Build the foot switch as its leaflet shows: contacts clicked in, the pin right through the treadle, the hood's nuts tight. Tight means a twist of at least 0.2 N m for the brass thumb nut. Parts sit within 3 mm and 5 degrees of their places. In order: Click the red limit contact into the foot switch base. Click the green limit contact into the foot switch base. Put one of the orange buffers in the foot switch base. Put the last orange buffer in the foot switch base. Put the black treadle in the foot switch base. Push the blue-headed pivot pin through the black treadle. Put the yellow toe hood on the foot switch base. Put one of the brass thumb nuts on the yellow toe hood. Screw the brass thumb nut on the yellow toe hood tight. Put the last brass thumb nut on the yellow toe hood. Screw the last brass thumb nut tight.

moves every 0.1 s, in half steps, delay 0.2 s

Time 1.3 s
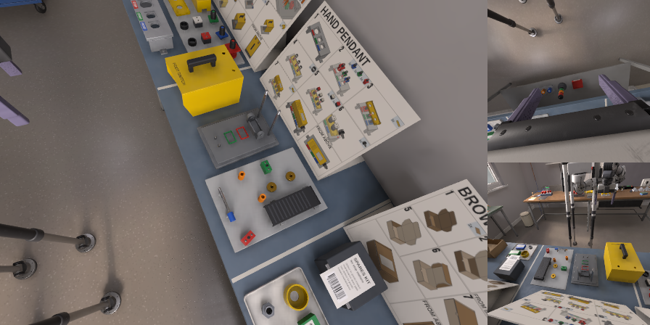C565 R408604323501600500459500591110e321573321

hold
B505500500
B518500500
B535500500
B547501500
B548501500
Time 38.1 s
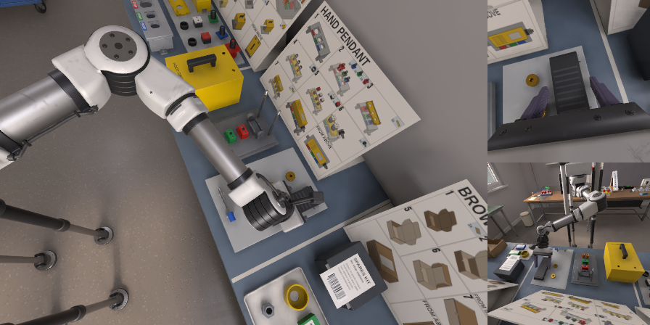C565 R558657289557578525540500408078e458584330

hold
R500500500500500500460
R500500500500500500460
R500500500500500500490
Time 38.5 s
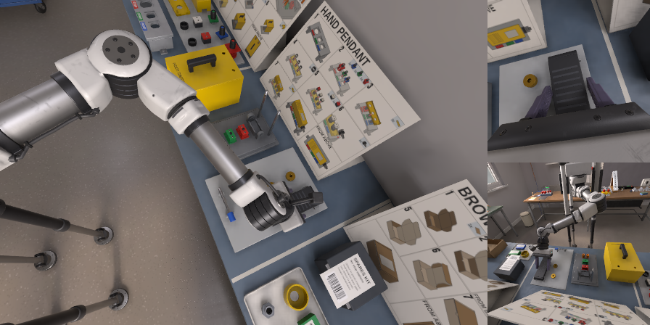C565 R559658289557578525540500408059e458585330

R500500500500500500490
R500500500500500500490
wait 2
R498482501
R495462504
R472448523502498499500
R448448543503498501500e449456536
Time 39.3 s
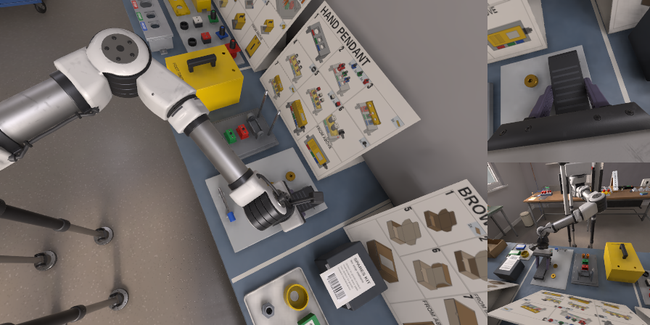C565 R558655290557578525540500408057e457583331

R429460561503498501500e430454546
R421474568505498502500
R417486574505498502500
R421490579505498502500
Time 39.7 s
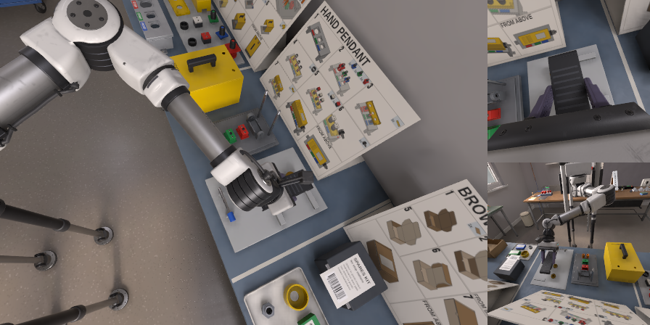C565 R545646301557578528541503409057e444574339

R427490585505498502500
R432488587504498505500e410472527
R438488592504498505500e413466520
R444488596505498502500e418470514
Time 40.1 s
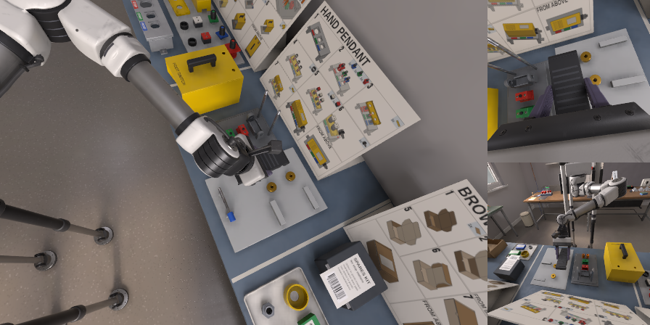C565 R532644316555577531542506409057e430571346

R450496596505498502500e423478510
R455504592e432488506
R469516565
R484524536503500501500
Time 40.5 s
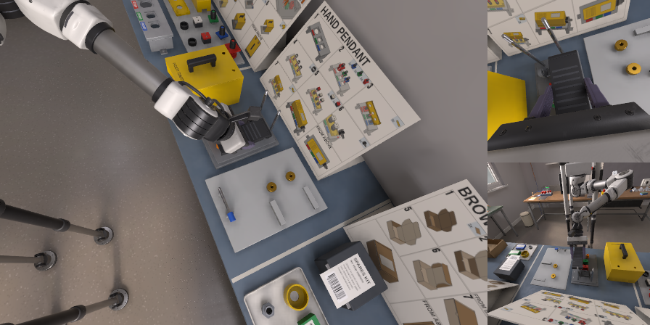C565 R520643338553578534543510410057e409565349

R494522513
R498510507
hold
R498500501
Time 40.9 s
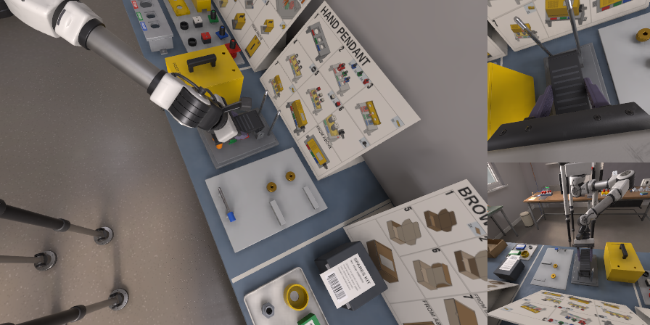C565 R518647343553578535543511410057e407567350

hold
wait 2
R500502500
R502504499497500499500
R504508499
